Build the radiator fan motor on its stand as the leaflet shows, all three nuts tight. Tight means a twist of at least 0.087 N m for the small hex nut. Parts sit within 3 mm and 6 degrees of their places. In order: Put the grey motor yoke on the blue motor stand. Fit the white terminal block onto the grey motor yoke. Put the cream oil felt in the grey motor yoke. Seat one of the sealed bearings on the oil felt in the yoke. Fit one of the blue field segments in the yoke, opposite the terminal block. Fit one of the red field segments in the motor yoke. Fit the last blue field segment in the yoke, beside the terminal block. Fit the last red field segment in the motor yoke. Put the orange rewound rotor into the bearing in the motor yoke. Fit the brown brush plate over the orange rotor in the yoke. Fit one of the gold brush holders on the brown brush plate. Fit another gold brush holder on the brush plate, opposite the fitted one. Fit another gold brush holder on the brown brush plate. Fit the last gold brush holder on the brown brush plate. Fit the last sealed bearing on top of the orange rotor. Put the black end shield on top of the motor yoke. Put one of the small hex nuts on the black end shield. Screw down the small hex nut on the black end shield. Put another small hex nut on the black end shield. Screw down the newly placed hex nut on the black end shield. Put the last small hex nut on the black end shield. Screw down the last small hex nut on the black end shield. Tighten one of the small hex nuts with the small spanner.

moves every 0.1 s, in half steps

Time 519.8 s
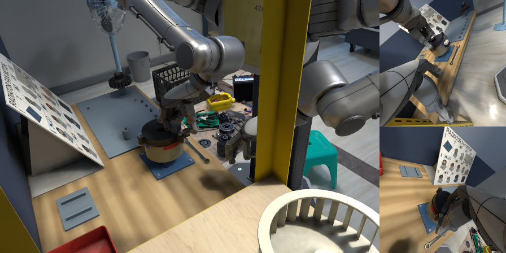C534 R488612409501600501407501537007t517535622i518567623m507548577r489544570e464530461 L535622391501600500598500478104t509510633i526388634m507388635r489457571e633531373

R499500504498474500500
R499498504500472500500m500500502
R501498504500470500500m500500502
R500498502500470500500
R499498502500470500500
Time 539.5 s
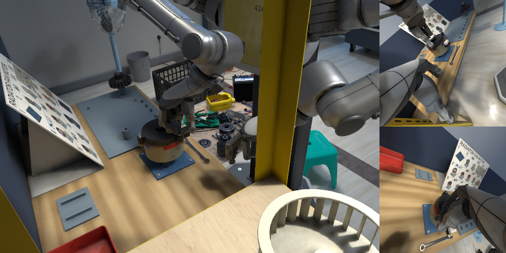C534 R488612409501600501401500516000t518542623i520559624m507549568r489546560e462527464 L535622391501600500598500478104t509510633i526388634m507388635r489457571e633531373

R500500502500530500500t501509496
R500500502500528500500t501509496
R500502502500526500500t501509496
R500502502500518498500
hold
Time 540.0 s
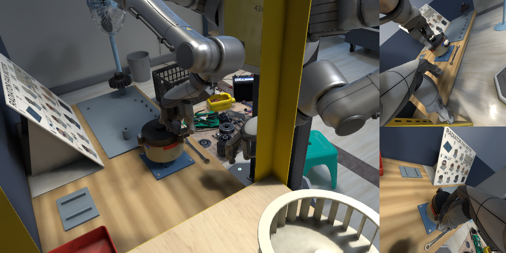C534 R488612409501600501408500539000t518542623i520559624m507549568r489546560e464530461 L536622391500600500598500478104t509510633i526388634m507388635r489457571e633531373

hold
R500498502
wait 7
Rt501508497i501494497
Rt500503499i500498499
Rt500499500i500501500
hold
Rt500498500i500501500
Rt500498500i500501500
Rt500497500i500503500
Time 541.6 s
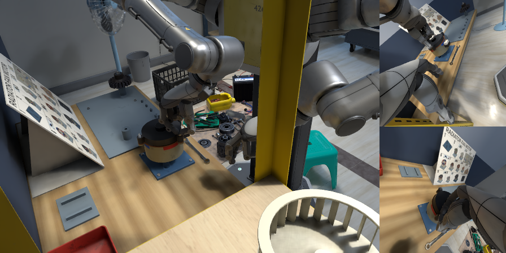C534 R488612409501600501408501540000t518540623i520561624m507549568r489546560e464531461 L535622391501600500598500478104t509510633i526388634m507388635r489457571e633531373

Rt499494500i499506500m500499503r500499503
Ri499506500m500498507r500498506
Ri499504500m500498508r500497507
Rm499499508r500498507
Rm499500505r500499505
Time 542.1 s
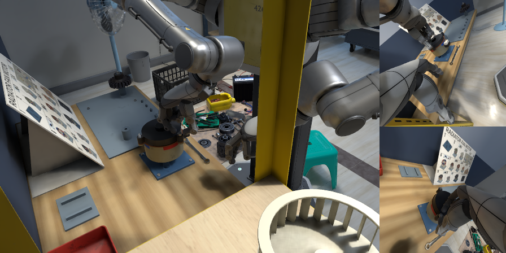C534 R488612409501600501408501540006t517534623i519567624m507546577r489543568e464531461 L535622391501600500598500478104t509510633i526388634m507388635r489457571e633531373

Rm499501504
R501500504500490500500m500501502r500500502e506488500
R500502506498478500500e511472503
R499500504498472500500e506474507
R500498502500472500500
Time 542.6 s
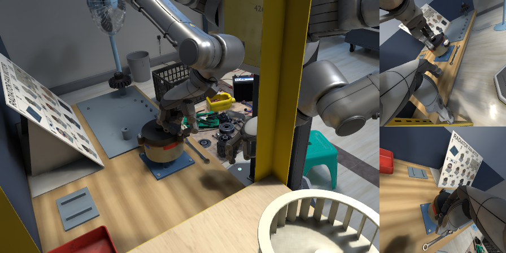C534 R488612409501600500403501524007t517534623i519567624m507547580r489543571e465526463 L536622391500600500598500478104t509510633i526388634m507388635r489457571e633531373

R499498502500472500500
R499498504500470500500
R499498504500468500500
R500498502498468500500
R500498502498468500500
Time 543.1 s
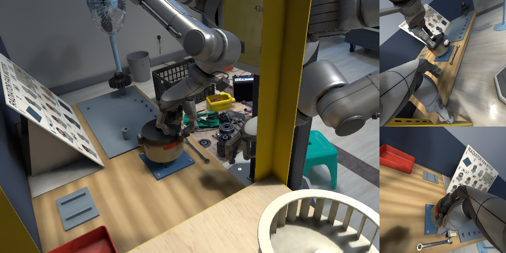C534 R488612409500600501400500494007t517534623i519567624m507547580r489543571e462523466 L535622391500600500598500478104t509510633i526388634m507388635r489457571e633531373

R499498504500468500500
R499498504500468500500e475504517
R499498502500466500500e473508517
R499498502500466500500
R500498502500466500500
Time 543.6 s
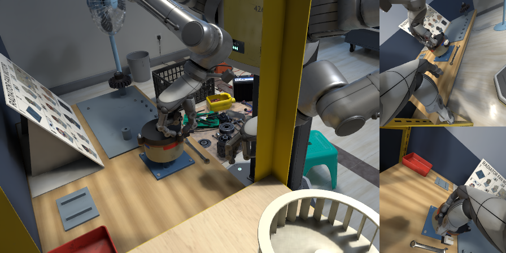C534 R488612409500600501407500463007t517534623i519567624m507547580r489543571e457522470 L535622391501600500598500478104t509510633i526388634m507388635r489457571e633531374

R500498502498466499500
R501498504498466499500
R499498504500466500500
R499500504500464500500
R500500502500464498500
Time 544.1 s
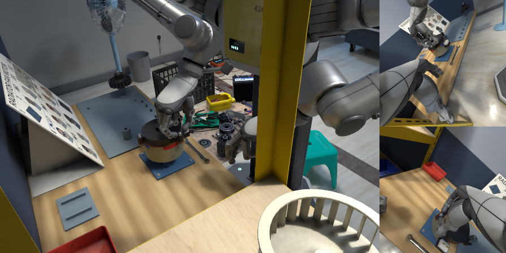C534 R488612409500600501425501434007t517534623i519567624m507547580r489543571e451521476 L535622391500600500598500478104t509510633i526388634m507388635r489457571e633531374

R500498502500466498500
R500498502500466500500
R499498502498466500500
R500498502498466499500
R500498502500466498500
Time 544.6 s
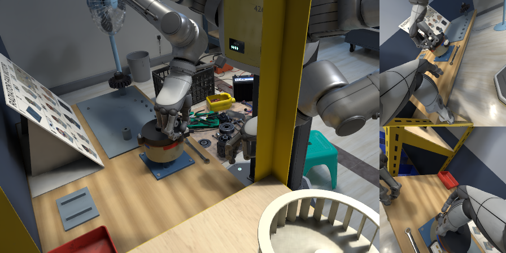C534 R488612408500600501450501413007t517534623i519567624m507547580r489543571e444521483 L535622391500600500598500478104t509510633i526388634m507388635r489457571e633531374

R499498502500466500500
R499498502500468500500
R500498502500468498500
R500498502500468498500e481506521
R499498504500470498500
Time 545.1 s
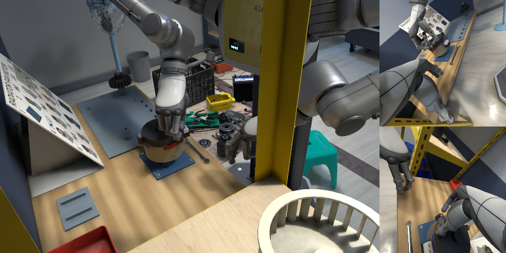C534 R488612408499600501479501402007t517534623i519567624m507547580r489543571e439523489 L535622391500600500598500478104t509510633i526388634m507388635r489457571e633531374

R500498502498470499500
R500500502500470498500
R499500502500472500500
R499500502500472500500
R501498504500474498500
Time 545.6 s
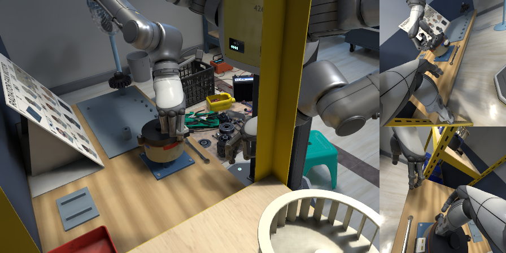C534 R489612408499600501507501400007t517534623i519567624m507547580r489543571e435526493 L535622391500600500598500478104t509510633i526388634m507388635r489457571e633531374

R501498504500484498500
hold
hold
hold
R500498502t501504500i500497500
Rt501506500i500495500
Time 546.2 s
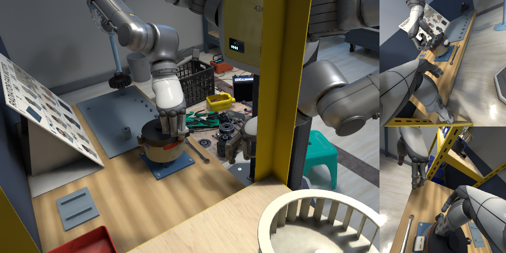C534 R489612408499600501512501401006t517535623i519567624m507547580r489543571e433527494 L536622391500600500598500478104t509510633i526388634m507388635r489457571e633531374

Rt501506500i500495500
Rt501506500i500495500
Rt500502499i500495500
Ri501495500
hold
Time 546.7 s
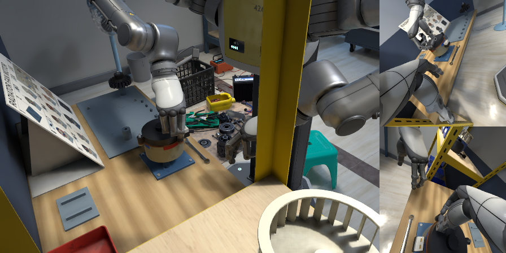C534 R489612408499600501512501401000t518540623i519560625m507547580r489543571e433527494 L535622391500600500598500478104t509510633i526388634m507388635r489457571e633531374

Rt501505499i501497498
Rt501509498i501495496m500500497r500501497
Rt501511497i501493495r500500497
Rt501509497m500500496r500500497
Rt501509497m500500497r500500497
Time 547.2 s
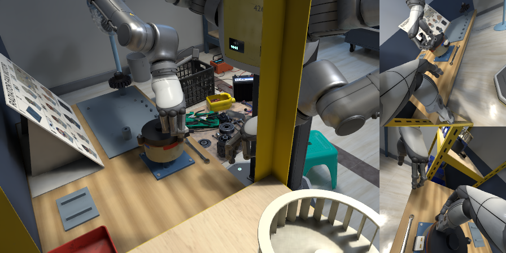C534 R489612408500600501512501401000t518542622i519559623m507548577r489543568e433527494 L535622391501600500598500478104t509510633i526388634m507388635r489457571e633531374

Rt501507498i501495498m500500497r500500497
R500500502500504500500t501507498m500500497r500500497
R500500502500516500500t501507498m500500497r500501497
R500500502500524500500
R500500502498528500500t501507497m500500497r500501498
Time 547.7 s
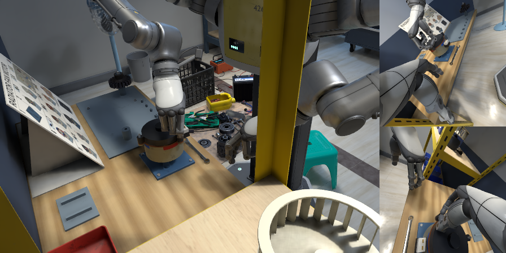C534 R489612408500600501502501400000t518542623i520559624m507548572r489544564e435525493 L535622391501600500598500478104t509510633i526388634m507388635r489457571e633531374

R500500502498530500500
R500500502500530502500
R501500504500532502500t500506498i500496498r500501500
R499500504500532500500
R499500504500532500500t500506498m500500501r500500501
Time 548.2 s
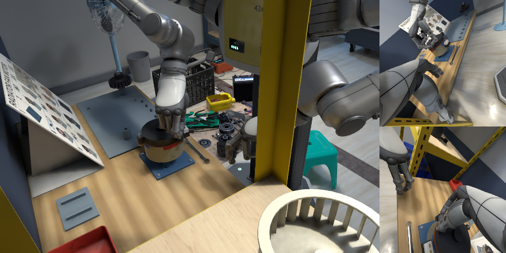C534 R489612408500600501473501404000t518541623i519559623m507548570r489545563e439523489 L536622391501600500598500478104t509510633i526388634m507388635r489457571e633531374

R499500504500534500500
R499500504500534502500
R499500504500534502500
R499502504500536500500
R499500504500536500500
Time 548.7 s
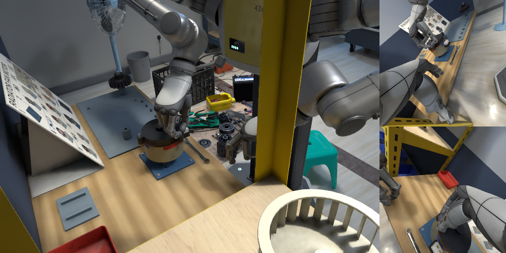C534 R488612408500600501444501417000t518542623i519559623m507548571r489545563e444522482 L536622391500600500598500478104t509510633i526388634m507388635r489457571e633531373

R499500504500534502500
R499500504500534502500t501506498i501496498m500500501r500500501
R499500504500536500500t501507498i501495498r500501500
R499502504500536500500t501508497i501494497m500500499r500501499
R501502504500536502500t501509497m500501498r500501498
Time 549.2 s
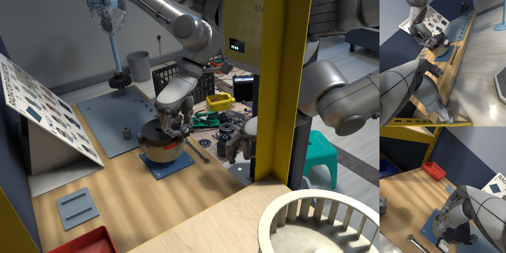C534 R488612409501600501420501440000t518542623i520558623m507548572r489546563e450522476 L536622391501600500598500478104t509510633i526388634m507388635r489457571e633531373

R499500504500536502500t501509497m500501497r500500498
R499500504500534500500t501508497i501494497r500500498
R499500504500534500500
R499500502500534500500t501508497i501493497m500500499r500501499
R500502502500534500500t501508497
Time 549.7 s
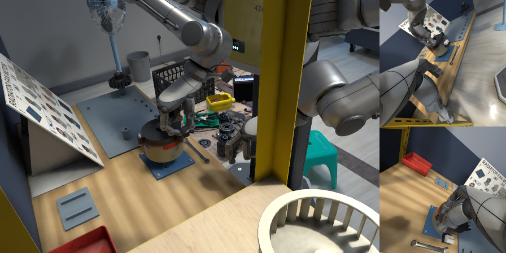C534 R488612409501600501405501470000t518542622i519558623m507549569r489546561e456523470 L536622391501600500598500478104t509510633i526388634m507388635r489457571e633531373

R500502502500534502500t501509497
R500500502500534502500t501509497
R499500502500534500500t501509497
R499502504498532500500t501509497
R499502504498532500500
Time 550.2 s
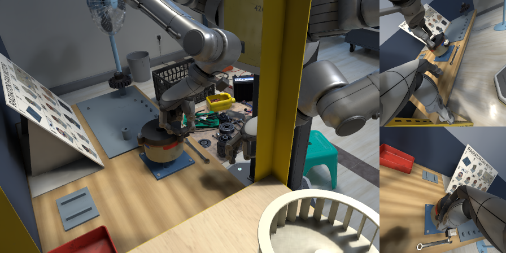C534 R488612409500600501400500501000t518542623i519558623m507549568r489547561e461526465 L536622391501600500598500478104t509510633i526388634m507388635r489457571e633531373

R499500504500532500500
R499500502500530500500t501509497
R499500502500530500500t501509497
R500504502500528500500t501510496
R500504502500528500500t501508497
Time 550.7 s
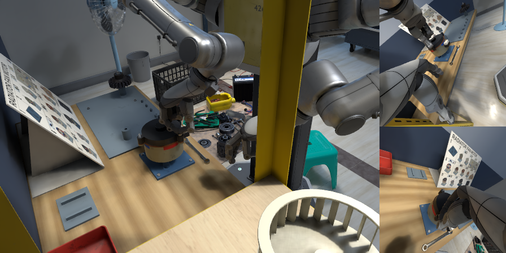C534 R488611409500600500405500530000t518544622i520557623m507549568r489547561e463529462 L535622391500600500598500478104t509510633i526388634m507388635r489457571e633531373

R500504502500522500500t501508497
Rt501508497
Rt501508497
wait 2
R500498502500500500500
hold
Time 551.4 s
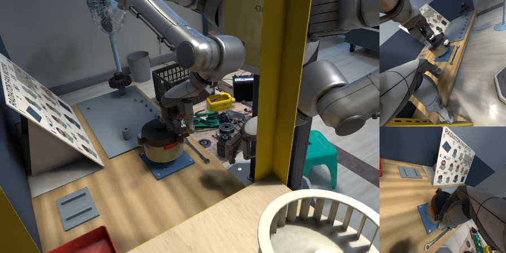C534 R488611409500600500408500539000t518544622i520557623m507549568r489547561e464530461 L535622391501600500598500478104t509510633i526388634m507388635r489457571e633531373

hold
hold
R501498504
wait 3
Rt501506498i501495498
Rt500502499i500498499
Rt500499500i500501500
hold
Rt500498500i500501500
Ri500502500
Rt499496500i499504500
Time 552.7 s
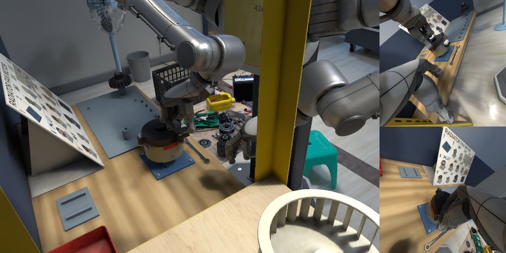C534 R488611409500600500408500539000t518542623i519559623m507549568r489547561e464530461 L535622391500600500598500478104t509510633i526388634m507388635r489457571e633531374

Rt499493500i499507500m500499503r500499503
Rt499492500i499507501m500499507r500499505
Rt499495500m500498508r500499506
Rm500499508r500499506
Ri500501500r500499505
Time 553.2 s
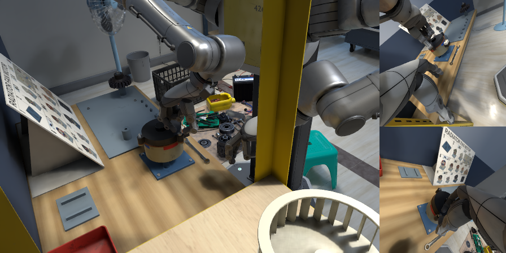C534 R488611409500600500408500539006t517535623i518567624m507546578r489545568e464530461 L535622391501600500598500478104t509510633i526388634m507388635r489457571e633531374

R499498502500498500500r500498504
R499502502500488498500m500501502e504488501
R500504502500478498500e509476504
R501502504500474500500e505478505
R499498504500472500500
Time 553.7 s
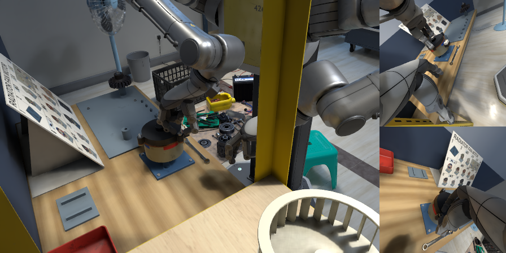C534 R488612409501600501403500524007t517534623i518567624m507547580r489543571e465526462 L536622391500600500598500478104t509510633i526388634m507388635r489457571e633531373

R499498502500470500500
R499498502500468500500
R499498504498468500500
R501498504498468500500
R501498504500468500500
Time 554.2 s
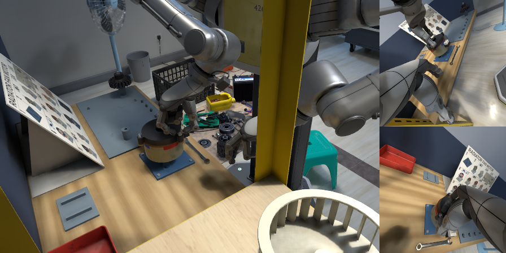C534 R488612409500600501400500493007t517534623i518567624m507547580r489543571e462522466 L535622391500600500598500478104t509510633i526388634m507388635r489457571e633530373

R499498502500468500500e479504516
R499498502500466500500e475508517
R499498502500466498500
R499498502500466500500
R501498504500466500500 L501498504
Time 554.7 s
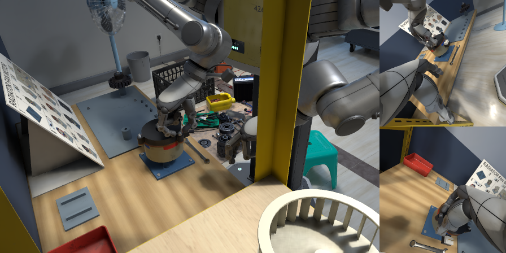C534 R488612409500600501408500461007t517534623i518567624m507547580r489543571e456522471 L535622391501600500598500478104t509510633i526388634m507388635r489457571e633531374

R501498504498464500500
R500498502498464499500
R499498502500466498500
R499498502500466500500
R500500502500464500500
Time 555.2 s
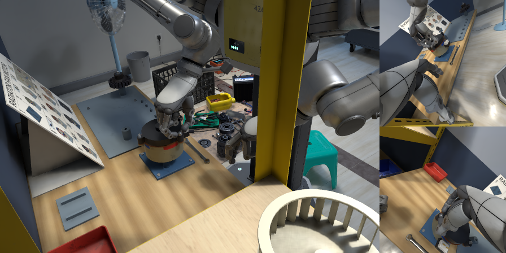C534 R488612409500600501426501433007t517534623i518567624m507547580r489543571e450521477 L535622391501600500598500478104t509510633i526388634m507388635r489457571e633531374

R500498502500464500500
R500498502498466499500
R499498502498466499500
R499498502500466500500
R500498502500466500500
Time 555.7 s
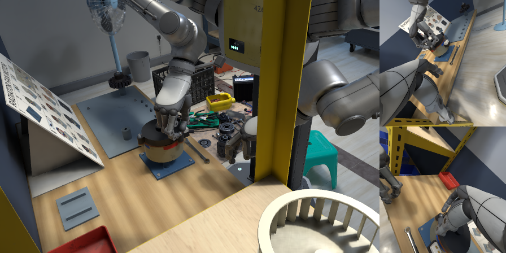C534 R488612408499600501453501412007t517534623i518567624m507547580r489543571e444521483 L535622391500600500598500478104t509510633i526388634m507388635r489457571e633531374

R500498502500466498500
R500498502500466498500
R499500502500466498500
R501500504500468498500e482508519
R499498502500470498500e486506518
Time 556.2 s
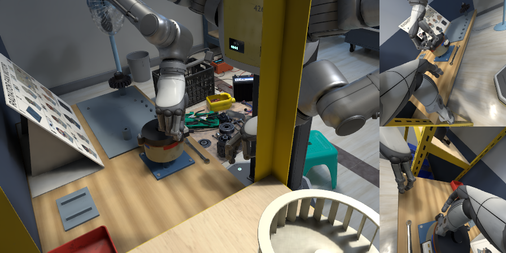C534 R489612408499600501483501401007t517534623i518567624m507547580r489543571e438523489 L535622391500600500598500478104t509510633i526388634m507388635r489457571e633531374

R500498502500470500500
R499500502500470500500
R499500502498470499500
R500500502500472498500
R500498502500476498500
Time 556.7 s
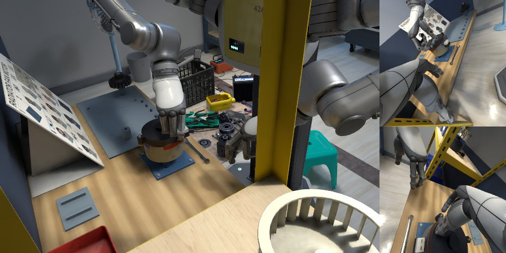C534 R489612408499600501511501401007t517534622i518567624m507547580r489543571e434526494 L535622391501600500598500478104t509510633i526388634m507388635r489457571e633531374

R499498502500484498500
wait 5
R501500504
hold
hold
hold
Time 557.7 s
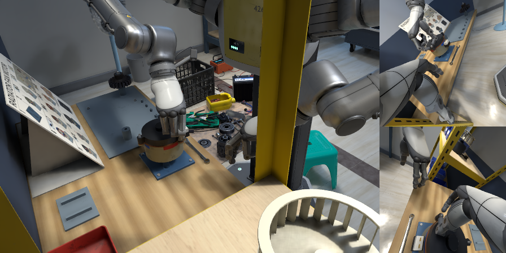C534 R489613408500600501515501401007t517534622i519567624m507547580r489543571e433528495 L536622391501600500598500478104t509510633i526388634m507388635r489457571e633531374

Rt501504500i500496500
Rt501505500i500495500
Rt501505500i500495500
Rt501505500i501494500
Rt501505500i501494500
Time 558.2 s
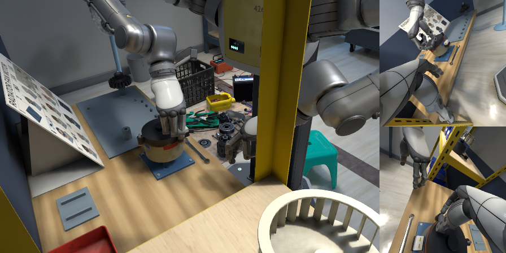C534 R489612408500600501515501401000t518540623i519561625m507547580r489543571e433528495 L536622391501600500598500478104t509510633i526388634m507388635r489457571e633531374

Rt500500499i501494500
Rt500504499i500496498
R501504504t501508498i501493496m500499497r500500498
Rt501510498i501493496r500500497
Rt501509497m500500496r500500497
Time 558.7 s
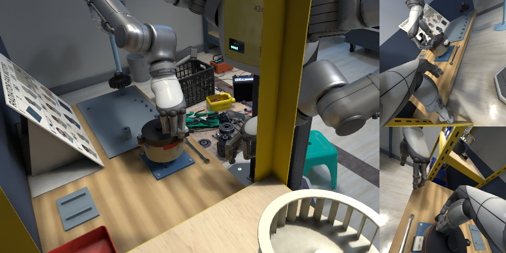C534 R489612408500600501515501401000t518541623i519559624m507547578r489543569e433528495 L536622391501600500598500478104t509510633i526388634m507388635r489457571e633531374

Rt501508497m500500496r500500497
Rt501508497r500500497
Rt501508497m500500497r500500497
R501502504500506500500m500500497r500501497
R501502504500518500500t501508497m500500497r500501497
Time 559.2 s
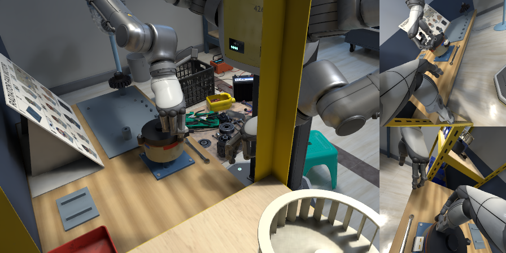C534 R489612408500600501512501401000t518541622i519559624m507547573r489544564e433527495 L535622391501600500598500478104t509510633i526388634m507388635r489457571e633531374

R501502504500526500500t501508497m500500497r500501497
R501502504500528500500t501508497m500500497r500501497
R501502504500530502500
R501502504500532502500t501508497m500501498r500501499
R501502504500532500500
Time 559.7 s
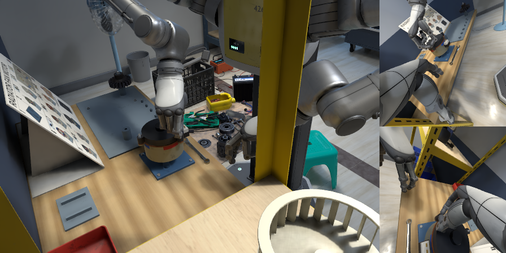C534 R488612408500600501484501401000t518541622i519559624m507548569r489546561e437524491 L536622391501600500598500478104t509510633i526388634m507388635r489457571e633531374

R501502504500532500500e521490476
R501502504500532502500
R501502504500534502500
R501502504500534500500
R501502506500534500500
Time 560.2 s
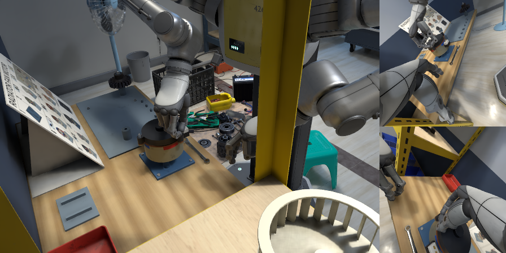C534 R488612408500600501457501410000t518541622i519559624m507548568r489546561e442521485 L536622391501600500598500478104t509510633i526388634m507388635r489457571e633531374

R501502506500536500500
R501500504500536500500t501507498m500501499r500501499
R501500504500536502500
R501500504500536502500
R501502504500536500500
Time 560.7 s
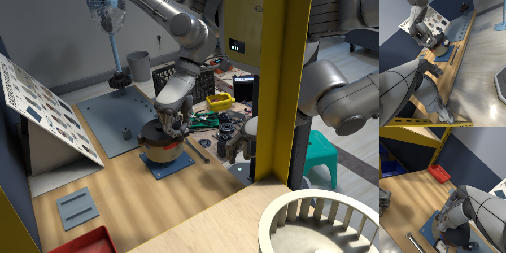C534 R488612409500600501427501431000t518542622i519558624m507549568r489547560e449520479 L536622391501600500598500478104t509510633i526388634m507388635r489457571e633531374

R501502504500536500500
R501502504500538500500
R501502504500538502500
R501502504500536502500
R501502504500536500500
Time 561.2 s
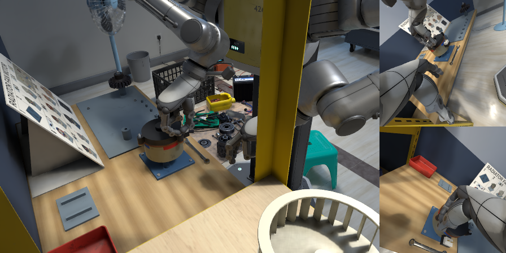C534 R488612409500600501408501460000t518542622i519558624m507549568r489547560e455521472 L536622391501600500598500478104t509510633i526388634m507388635r489457571e633531374

R501502504500536500500
R500502502500534500500
R500502502500534500500
R500502502500536500500
R500502502500534500500
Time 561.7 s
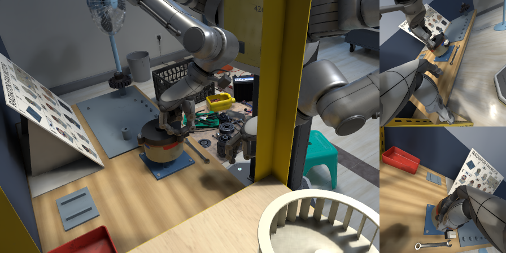C534 R488612409501600501400501492000t518542622i519558624m507549568r489547560e460524467 L536622391501600500598500478104t509510633i526388634m507388635r489457571e633531374

R499502504500534500500
R499502504500532500500
R500502502500532500500
R500502502500532500500
R501502504500530500500
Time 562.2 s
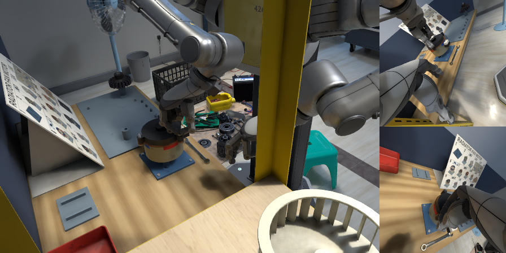C534 R488612409501600500403501522000t518542622i519558624m507549568r489547560e463527463 L536622391501600500598500478104t509510633i526388634m507388635r489457571e633531374

R501502504500530500500
R501502504500528500500
R501502504500520500500
R499502504500510500500
hold
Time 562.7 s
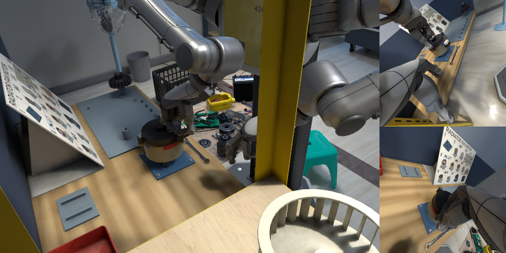C534 R488612409501600500408501539000t518542622i519558624m507549568r489547560e464530461 L536622391500600500598500478104t509510633i526388634m507388635r489457571e633531374

hold
hold
R499498504
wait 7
Rt501505498i501496498
Rt500502499i500499499
Rt500499500i500501500
hold
Rt500499500i500502500
R500498502t500498500
Rt499496500i499504500
Rt499493500i499507500m500499504r500498504
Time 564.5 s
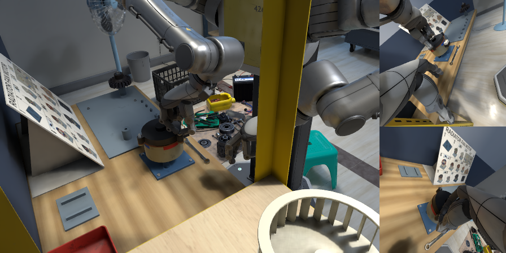C534 R488612409501600501408501539000t518538622i519561623m507549568r489547560e464530461 L535622391501600500598500478104t509510633i526388634m507388635r489457571e633531374

Ri499507500m500499506r500499505
Rm499499506r500499506
Rt500499500m499500507r500499506
Rm500500506r500499505
R501498504500498500500m500499504r500499504
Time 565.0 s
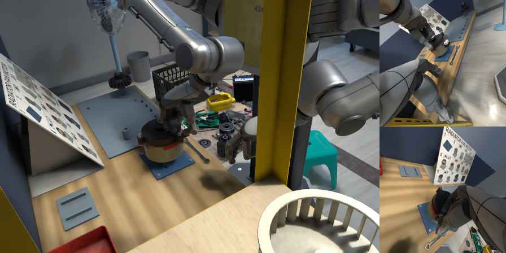C534 R488612409501600501408501539008t517534622i518567624m507548578r489544569e464529461 L536622391501600500598500478104t509510633i526388634m507388635r489457571e633531374

R501502504500488500500m500500502r500499503
R500504502500478500500m500500502
R499502502500472500500
R499500502498470500500
R499500502498470500500
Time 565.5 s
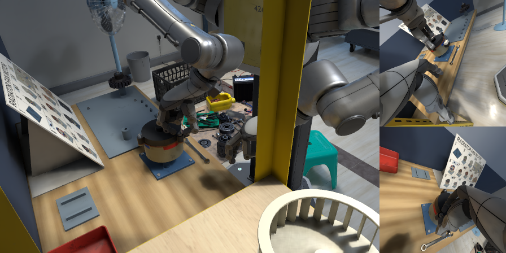C534 R488613409501600500401500517007t517534622i518567623m507547580r489543571e463527463 L536622391500600500598500478104t509510633i526388634m507388635r489457571e633531374

R500500502500470500500
R499498502500470500500
R499500502500468500500
R500500502500468498500
R500498502500468498500
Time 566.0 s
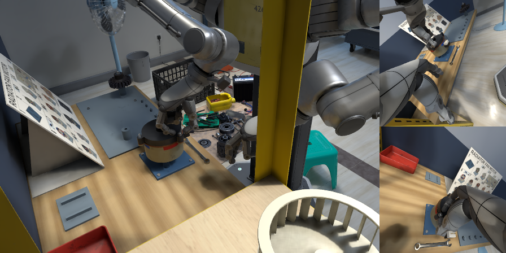C534 R488612410500600501401501488008t517534622i518568624m507547580r489543571e460524467 L535622391501600500598500478104t509510633i526388634m507388635r489457571e633531374

R500500500500466500500
R500500500498466500500i500499500
R502500500498466499500
R502498501500464500500
R501500504502464500500
